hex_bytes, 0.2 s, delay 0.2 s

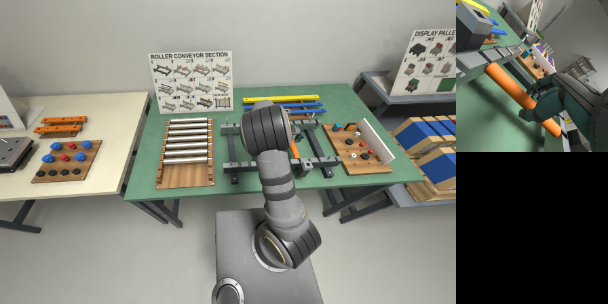R 289 594 472, 21 98 1, 98 -21 7, 31, tips 12 18 104, 20 61 105, 5 61 105. Base. Camera 1466, 0 82 57, 100 0 0

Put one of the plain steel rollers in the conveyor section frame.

7E57607327F18237569CA800800800800800800800800800800800800
